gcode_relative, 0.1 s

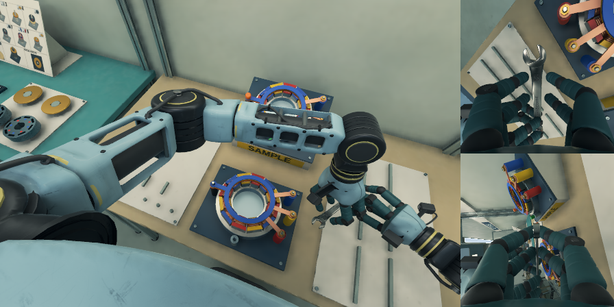R 431 -188 1033, 54 80 -26, -14 -22 -97, 0, tips 19 -6 130, 19 4 130, -19 7 130, -19 -7 130. L 367 -135 1035, -15 -20 -97, 58 77 -25, 23, tips 19 20 130, 19 -20 130, -19 -19 130, -19 19 130. Base. Camera 119 24 1531, 51 21 -83, 38 -93 0

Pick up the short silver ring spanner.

T2 G91 G1 X0.0 Y0.0 Z-1.0 A0.0 B0.0 C0.0 S26.5
